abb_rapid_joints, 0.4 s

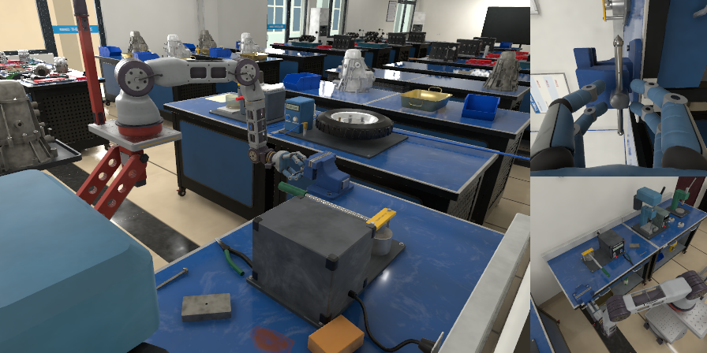R joints 22 84 90 -111 88 -5, 651 -440 868, -1 -100 0, 0 0 -100, 34, tips 18 -25 147, 18 25 146, -18 25 146, -18 -25 146. Torso joints 555. Camera -492 -1247 1456, 68 60 -41, 67 -74 2
MoveAbsJ [22.1,84.3,90.1,-111.4,87.9,-5.0], vmax, fine, tool0;
g_MoveTo 33.7;
Set_thumb [18.4,-25.1,146.7];
Set_index [18.4,24.6,146.5];
Set_middle [-18.4,24.6,146.5];
Set_ring [-18.4,-24.8,146.3];
Set_torso [555.0];

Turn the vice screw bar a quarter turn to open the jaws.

MoveAbsJ [22.5,84.3,90.1,-112.3,87.9,-5.5], vmax, fine, tool0;
g_MoveTo 26.4;
Set_thumb [18.4,-20.1,146.7];
Set_index [18.4,19.6,146.5];
Set_middle [-18.4,19.6,146.5];
Set_ring [-18.4,-20.8,146.3];
